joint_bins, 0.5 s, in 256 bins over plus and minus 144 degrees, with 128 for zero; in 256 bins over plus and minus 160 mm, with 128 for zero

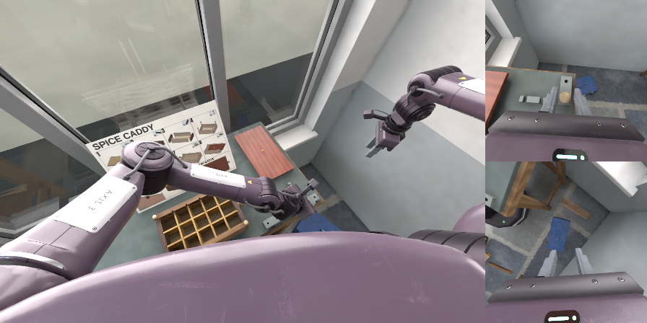R joints 105 73 -127 74 -70 10 -147, 442 -554 149, 0 0 -100, 85 -52 -1, 36. L joints 66 -9 -118 85 -14 -33 -89, 314 -291 68, 24 -66 -71, -94 -34 0, 31. Torso joints 834. Base. Camera 123 -15 710, 52 -8 -85, -15 -99 0

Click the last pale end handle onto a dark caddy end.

128 128 128 128 128 128 128 84 128 128 128 128 128 128 128 73 128 128 128 128
